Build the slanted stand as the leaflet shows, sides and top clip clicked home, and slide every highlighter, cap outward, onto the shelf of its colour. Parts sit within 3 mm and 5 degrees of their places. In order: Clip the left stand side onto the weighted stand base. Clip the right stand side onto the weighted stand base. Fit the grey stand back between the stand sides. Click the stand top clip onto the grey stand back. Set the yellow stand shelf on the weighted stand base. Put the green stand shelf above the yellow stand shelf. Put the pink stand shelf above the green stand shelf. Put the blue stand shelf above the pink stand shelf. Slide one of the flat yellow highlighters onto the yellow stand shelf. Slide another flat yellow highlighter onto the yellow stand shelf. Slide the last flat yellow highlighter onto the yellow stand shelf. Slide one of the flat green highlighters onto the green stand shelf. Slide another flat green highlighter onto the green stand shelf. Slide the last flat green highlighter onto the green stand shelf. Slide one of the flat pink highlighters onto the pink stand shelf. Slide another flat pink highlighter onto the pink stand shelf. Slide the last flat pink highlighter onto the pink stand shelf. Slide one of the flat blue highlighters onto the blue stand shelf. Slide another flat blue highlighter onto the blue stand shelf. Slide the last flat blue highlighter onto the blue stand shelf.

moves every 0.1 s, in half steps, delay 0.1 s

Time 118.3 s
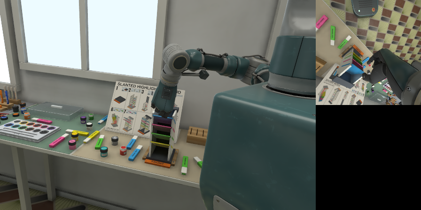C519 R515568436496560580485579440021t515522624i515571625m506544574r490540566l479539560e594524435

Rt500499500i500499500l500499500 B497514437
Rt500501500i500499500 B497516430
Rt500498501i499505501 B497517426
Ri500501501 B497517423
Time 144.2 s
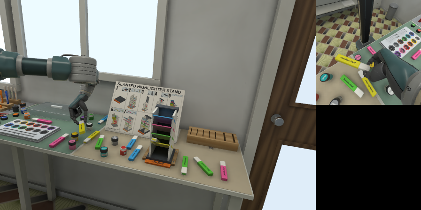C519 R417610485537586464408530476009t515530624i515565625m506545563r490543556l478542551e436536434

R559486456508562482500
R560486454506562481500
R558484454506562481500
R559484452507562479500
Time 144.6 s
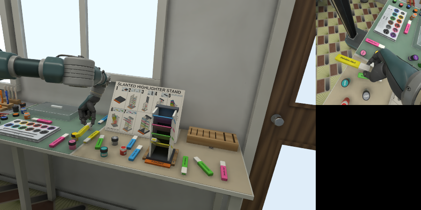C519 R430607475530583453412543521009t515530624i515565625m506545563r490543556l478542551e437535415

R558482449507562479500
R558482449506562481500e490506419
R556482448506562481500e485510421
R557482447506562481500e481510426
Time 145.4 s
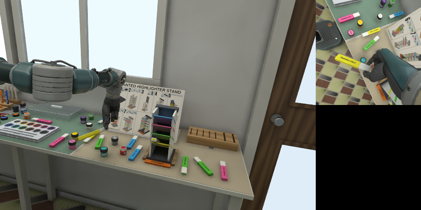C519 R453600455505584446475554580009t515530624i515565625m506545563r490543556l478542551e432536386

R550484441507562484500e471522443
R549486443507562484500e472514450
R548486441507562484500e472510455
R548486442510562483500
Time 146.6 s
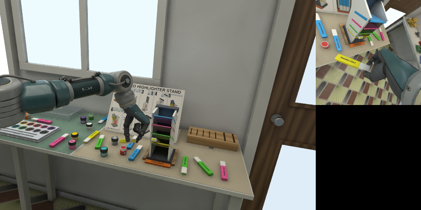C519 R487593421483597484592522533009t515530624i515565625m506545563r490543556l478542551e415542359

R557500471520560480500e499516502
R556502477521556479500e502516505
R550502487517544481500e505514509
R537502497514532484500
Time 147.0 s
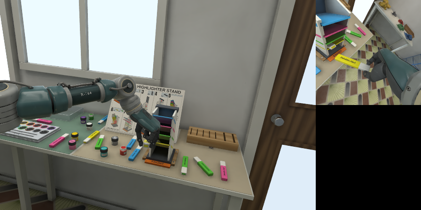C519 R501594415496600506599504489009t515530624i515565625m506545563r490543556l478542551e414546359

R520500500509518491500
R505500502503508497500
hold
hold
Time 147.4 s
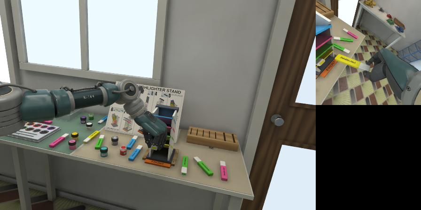C519 R506594415503599512597500477009t515530624i515565625m506545563r490543556l478542551e415547360

hold
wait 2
R498498504
hold
hold
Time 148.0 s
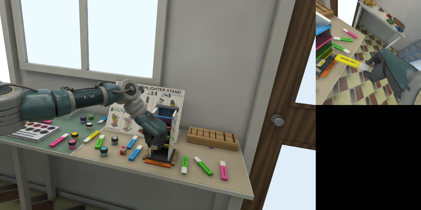C519 R506594415503599511597500477009t515530624i515565625m506545563r490543556l478542551e415547360

R497498501
hold
R498498505
R498504523500498496500
R500510544499496493500
R504510554
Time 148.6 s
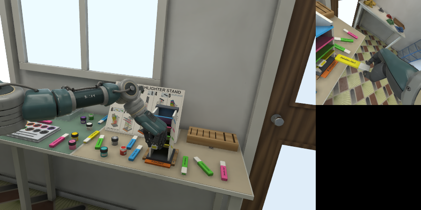C519 R506595418505599511598498478009t515530624i515565625m506545563r490543556l478542551e416546362

R508506556
R509490554
R506474551e529496539
R505486553
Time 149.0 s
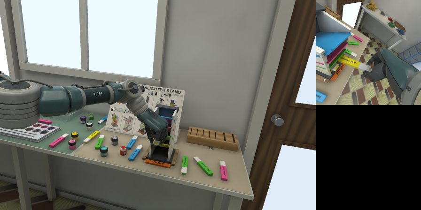C519 R508595430505599511598497479009t515530624i515565625m506545563r490543556l478542551e422545369

R508508556
R508526552
R504532545
R501532538
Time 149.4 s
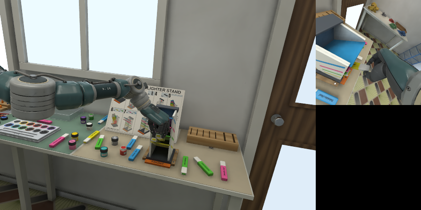C519 R510596440505599511598497479009t515530624i515565625m506545563r490543556l478542551e426543376

R499528532t501515495i503484495
R496516518t500505499i501495499
Rt500499500i500501500
R496498498500500500500t500499500i500501500
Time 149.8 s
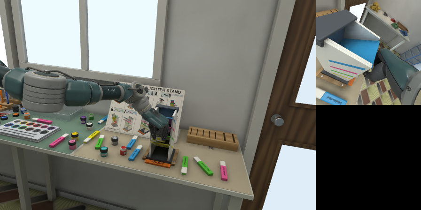C519 R510603447505599511598497479010t514530624i515565625m506545563r490543556l478542551e430541382

Rt500498500i500501500
Rt500498500i500502500
Rt500496500i500504500
hold
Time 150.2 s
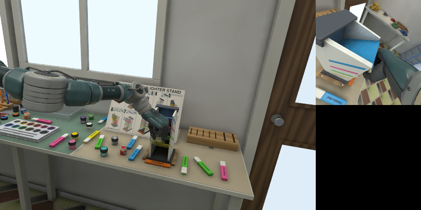C519 R510603446505599511598497479014t514528624i515568625m506545563r490543556l478542551e430541382

Rt500496500i500502500m500499505r500499504l500500502
Rm500500506l501498505
Rt501498500m500500506r500497504l500498503
Rm500500506r500499505l501498505
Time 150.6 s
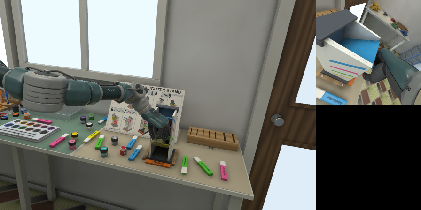C519 R510603446505599511598497479019t514524624i515571625m506544567r490542559l478541553e430541382

Rm500500502r500499505l500499504
Rm500500502l501499504
Rm500500502l500500502
Rr500500501
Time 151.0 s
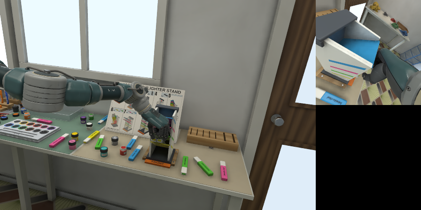C519 R510603446505599511598497479020t515523624i515571625m506544572r490540565l479539559e430541382

Rm500500502r500500501
Rm500500502
hold
R496498498
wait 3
R486482476t500502500i500498500
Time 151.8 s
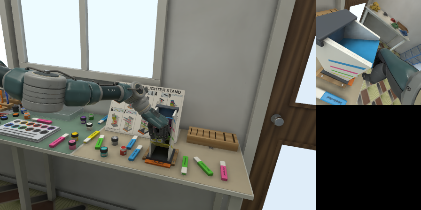C519 R510603446505599511598497479019t515523624i515571625m506544574r490540566l478539559e429541381

R469468456500502500500t501509498i501491498m500500498r500500499l501500499
R431484469500504500500t500503500i500497500m499500500r499500500l501500500e470522449
R395508504499506502500t500499500i500501500r500500501
R381526536501506503500t499496501m500500501r500500501l500500501
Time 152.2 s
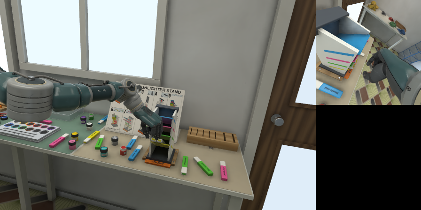C519 R500599441506599511597497477012t516528623i516566625m506543573r490540565l479539559e425544373

R382534552499506502500
R385538560499506502500e514496522
R387536568e523494537
R388530570499502502500e530492555
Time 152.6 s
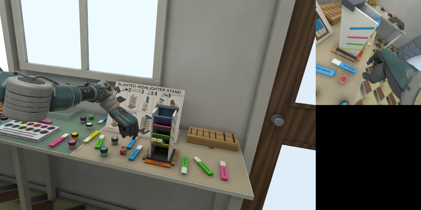C519 R472607453505599511596498472017t515524624i515569625m506544574r490540566l479539560e426543375

R389526571e536482571
R389522573498500504500e541466589
R387522572497498503500
R387518572497498503500
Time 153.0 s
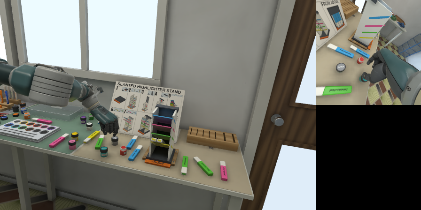C519 R448613468505599510596498472017t515524624i515569625m506544574r490540566l479539560e434537393

R388518568497498503500
R393522564497496503500
R402526557
R429532541499498502500
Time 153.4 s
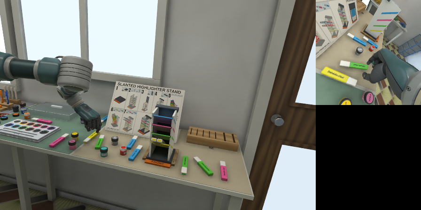C519 R425618482503600507597499474017t515524624i515569625m506544574r490540566l479539560e437535421

R457532522499498502500
R479520508
R491508500
hold
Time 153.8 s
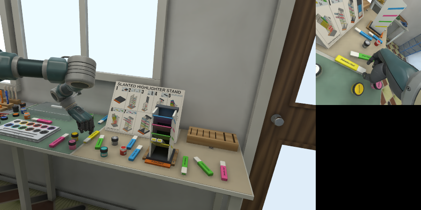C519 R419623485502600507597500475017t515524624i515569625m506544574r490540566l479539560e436536429

hold
hold
R498516495500498500500
R499534488499494502500
R498538490e499520497
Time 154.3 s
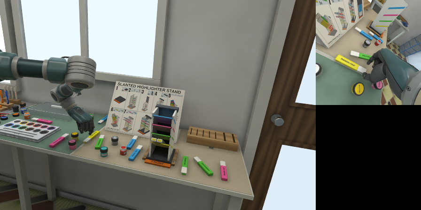C519 R419624485502600507597500475017t515524624i515569625m506544574r490540566l479539560e436537429

R498530495e499522497
R496528498
R498524499501500498500
R498516499
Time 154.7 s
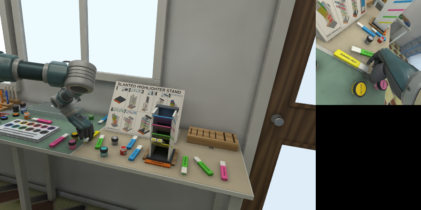C519 R419633484501600506597501477017t515524624i515569625m506544574r490540566l479539560e436541431

hold
hold
Rt500503500i499498500
Rt500505500i499496500
Rt500505500i500496500
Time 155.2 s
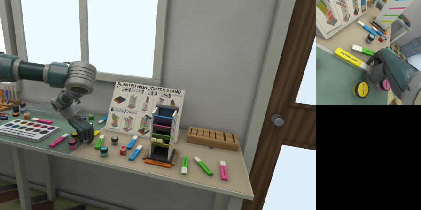C519 R419634483501600507597500477016t515526624i515569625m506544574r490540566l479539560e436542431

Rt500504500i500495500
Rt500501500i500498500
Rt501505499i501495499r500500499l500500499
Rt501511497i502489497m500500497r500500497l500500497
Rt501515495i502485495l501500497
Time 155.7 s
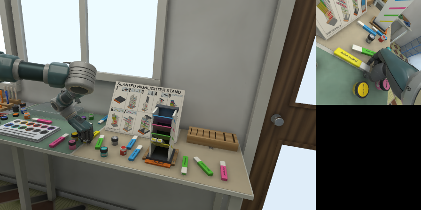C519 R419634484501600507597500477011t515529624i515566625m506543574r490540566l479539559e436542431

Rm500500497r500500497
Rt501515496i502485496m500500497r500500497l501501498
Rm500500497l500500498
Rm500500497r500500497l500500498
